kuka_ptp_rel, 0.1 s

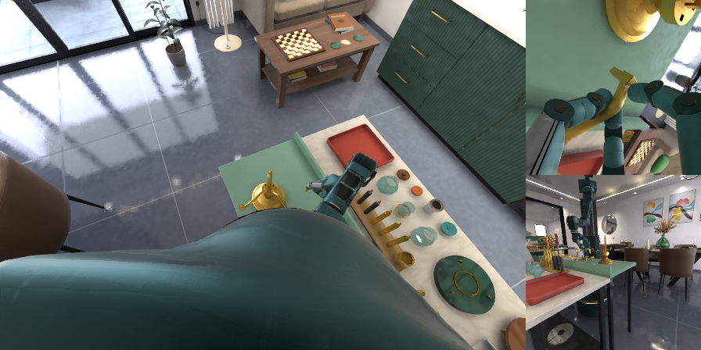R joints 22 25 65 -1 -104 -70, 494 -75 902, 24 54 -81, 66 52 55, 13, tips 0 -10 155, 22 12 152, -7 4 153. Torso joints 825. Base. Camera 91 18 1700, 44 13 -89, 28 -96 0

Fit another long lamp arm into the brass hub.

PTP_REL {A1 -0.91, A2 0.14, A3 0.05, A4 -0.47, A5 0.01, A6 -0.65}
GRIP(0.0)
